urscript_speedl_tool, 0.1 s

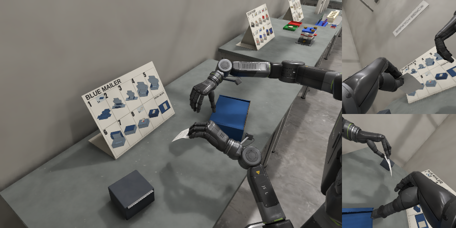R 130 621 872, -29 91 -29, -66 -42 -63, 63, tips 54 -22 114, 22 57 126, 2 55 129, -13 55 123, -30 50 110. L 91 593 689, -77 42 47, 37 91 -19, 0, tips 15 -40 124, 22 -50 126, 4 -51 126, -12 -50 121, -27 -49 109. Base. Camera 1550, 0 60 80, 100 -1 0

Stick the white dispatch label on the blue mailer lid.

speedl(in_tool([0.000, 0.000, 0.000, 0.00, 0.00, 0.00]), a=5) # right
rq_move(89) # right
set_thumb([0.000, 0.000, 0.000]) # right
set_index([0.000, 0.000, 0.000]) # right
set_middle([0.000, 0.000, 0.000]) # right
set_ring([0.000, 0.000, 0.000]) # right
set_little([0.000, 0.000, 0.000]) # right
speedl(in_tool([0.139, 0.019, -0.001, -0.02, -0.13, -0.11]), a=5) # left
rq_move(255) # left
set_thumb([0.000, 0.000, 0.000]) # left
set_index([0.000, 0.000, 0.000]) # left
set_middle([0.000, 0.000, 0.000]) # left
set_ring([0.000, 0.000, 0.000]) # left
set_little([0.000, 0.000, 0.000]) # left
set_base([0.000, 0.000, 0.00])
